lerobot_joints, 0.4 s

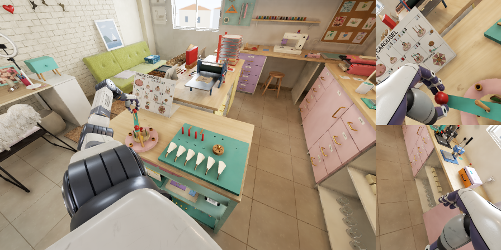R joints 102 40 -82 118 -112 102 -90, 514 -136 423, 0 0 -100, 96 -29 0, 96, tips 15 -12 123, 21 106 124, 4 106 125, -13 107 122, -28 104 102. L joints -9 61 58 49 63 -74 -46, 289 841 202, 0 0 -100, -95 -32 0, 25, tips 15 -27 124, 24 -67 125, 6 -67 125, -10 -43 56, -22 -42 51. Torso joints 821. Head 51 42. Camera 103 65 719, 47 58 -67, 77 -63 0
{"right_j1.pos": 101.9, "right_j2.pos": 39.8, "right_j3.pos": -81.9, "right_j4.pos": 118.2, "right_j5.pos": -112.1, "right_j6.pos": 101.8, "right_j7.pos": -89.7, "right_grip.pos": 100, "right_thumb_x.pos": 15.0, "right_thumb_y.pos": -11.9, "right_thumb_z.pos": 123.1, "right_index_x.pos": 21.1, "right_index_y.pos": 105.6, "right_index_z.pos": 124.2, "right_middle_x.pos": 4.0, "right_middle_y.pos": 106.2, "right_middle_z.pos": 125.3, "right_ring_x.pos": -12.5, "right_ring_y.pos": 106.7, "right_ring_z.pos": 121.6, "right_little_x.pos": -28.1, "right_little_y.pos": 104.4, "right_little_z.pos": 102.2, "left_j1.pos": -9.5, "left_j2.pos": 61.4, "left_j3.pos": 58.3, "left_j4.pos": 49.3, "left_j5.pos": 63.4, "left_j6.pos": -74.5, "left_j7.pos": -46.1, "left_grip.pos": 26, "left_thumb_x.pos": 14.9, "left_thumb_y.pos": -26.8, "left_thumb_z.pos": 124.1, "left_index_x.pos": 23.6, "left_index_y.pos": -67.0, "left_index_z.pos": 125.5, "left_middle_x.pos": 5.8, "left_middle_y.pos": -67.3, "left_middle_z.pos": 125.2, "left_ring_x.pos": -9.9, "left_ring_y.pos": -43.4, "left_ring_z.pos": 55.7, "left_little_x.pos": -21.7, "left_little_y.pos": -41.6, "left_little_z.pos": 51.1, "t1.pos": 820.7, "pan.pos": 50.8, "tilt.pos": 42.0}

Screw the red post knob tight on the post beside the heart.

{"right_j1.pos": 101.8, "right_j2.pos": 39.8, "right_j3.pos": -82.0, "right_j4.pos": 118.2, "right_j5.pos": -112.2, "right_j6.pos": 101.8, "right_j7.pos": -89.7, "right_grip.pos": 100, "right_thumb_x.pos": 14.9, "right_thumb_y.pos": -11.9, "right_thumb_z.pos": 123.1, "right_index_x.pos": 21.1, "right_index_y.pos": 105.6, "right_index_z.pos": 124.3, "right_middle_x.pos": 3.9, "right_middle_y.pos": 106.2, "right_middle_z.pos": 125.3, "right_ring_x.pos": -12.6, "right_ring_y.pos": 106.7, "right_ring_z.pos": 121.6, "right_little_x.pos": -28.2, "right_little_y.pos": 104.3, "right_little_z.pos": 102.2, "left_j1.pos": -10.4, "left_j2.pos": 53.1, "left_j3.pos": 55.4, "left_j4.pos": 70.4, "left_j5.pos": 29.8, "left_j6.pos": -73.0, "left_j7.pos": 14.8, "left_grip.pos": 29, "left_thumb_x.pos": 14.6, "left_thumb_y.pos": -25.3, "left_thumb_z.pos": 124.1, "left_index_x.pos": 23.6, "left_index_y.pos": -68.5, "left_index_z.pos": 125.4, "left_middle_x.pos": 5.8, "left_middle_y.pos": -68.6, "left_middle_z.pos": 125.3, "left_ring_x.pos": -9.8, "left_ring_y.pos": -40.8, "left_ring_z.pos": 63.1, "left_little_x.pos": -21.7, "left_little_y.pos": -39.9, "left_little_z.pos": 55.7, "t1.pos": 821.4, "pan.pos": 50.7, "tilt.pos": 42.0}
